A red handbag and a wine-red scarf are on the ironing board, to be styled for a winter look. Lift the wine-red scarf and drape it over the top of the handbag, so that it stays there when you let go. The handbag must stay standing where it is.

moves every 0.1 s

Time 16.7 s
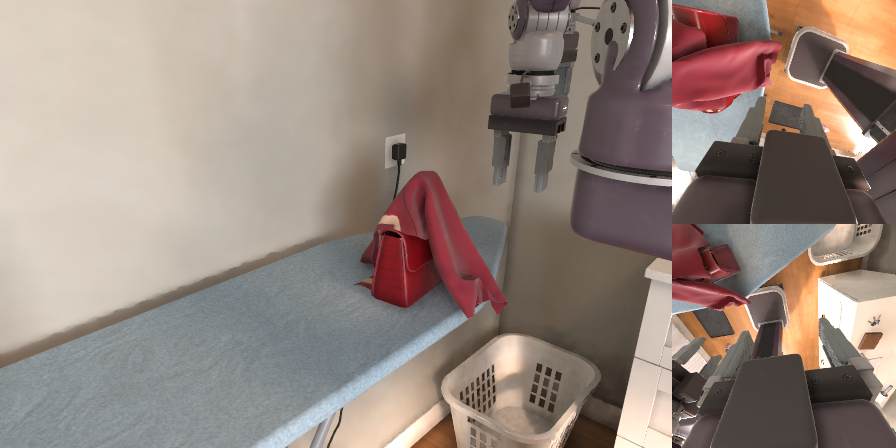C521 R591534479500600500571500570094e621428440 L566555433500600500578500438050e566438397

hold
hold
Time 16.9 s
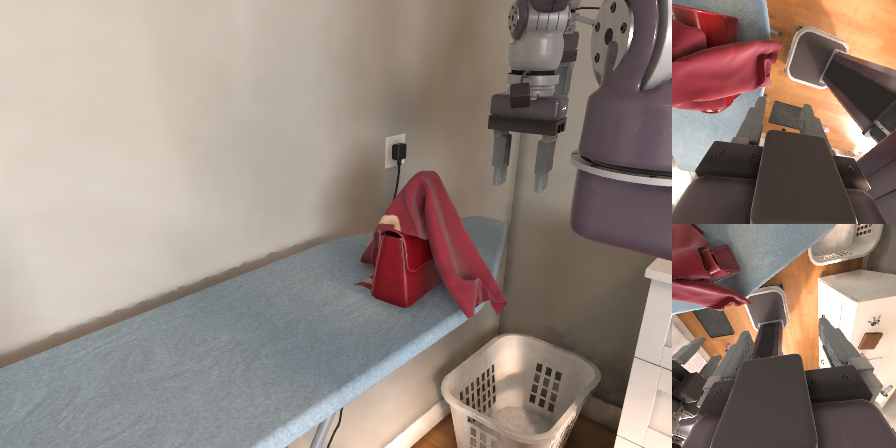C521 R591534479500600500571500570094e621428440 L566555433500600500578500438050e566438397

done
